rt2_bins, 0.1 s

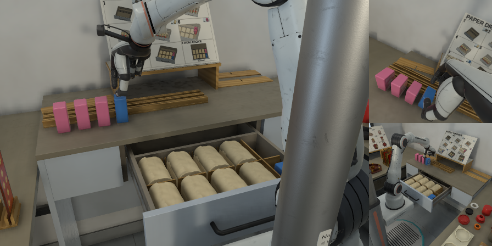R 716 229 241, 7 25 -97, 100 0 8, 34, tips 22 29 160, 22 105 167, 9 62 93, -14 60 82, -32 59 75. Base. Camera -231 335 583, 85 -30 -44, -34 -94 -1

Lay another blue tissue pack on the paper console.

0 128 127 130 128 128 128 190 128 128 128 128 128 128 128 129 130 128 127 133 129 125 130 128 128 128
